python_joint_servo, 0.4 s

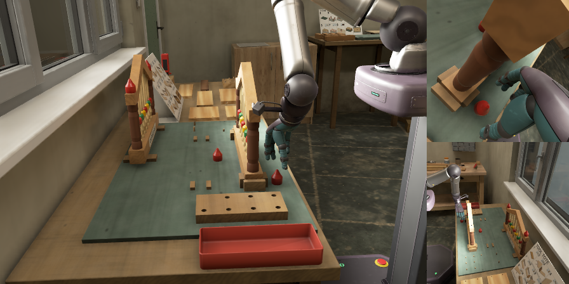R joints 20 64 43 124 83 -68 -8, 384 19 84, -3 10 -99, 24 -96 -10, 79, tips 15 0 125, 22 96 127, 5 93 127, -11 53 106, -24 60 104. Torso joints 731. Base. Camera 583 987 510, -2 -94 -35, -100 3 -3
arm.servo_j([0.350, 1.112, 0.743, 2.163, 1.456, -1.187, -0.140])
arm.gripper.move(0.079)
arm.move_thumb(0.015, 0.000, 0.125)
arm.move_index(0.022, 0.096, 0.127)
arm.move_middle(0.005, 0.093, 0.127)
arm.move_ring(-0.011, 0.053, 0.106)
arm.move_little(-0.024, 0.060, 0.104)
torso.move(0.731)
base.move(0.000, 0.000, 0.000)

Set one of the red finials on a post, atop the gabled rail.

arm.gripper.move(0.096)
arm.move_thumb(0.015, -0.012, 0.123)
arm.move_index(0.024, 0.106, 0.124)
arm.move_middle(0.006, 0.106, 0.126)
arm.move_ring(-0.011, 0.039, 0.068)
arm.move_little(-0.022, 0.039, 0.063)
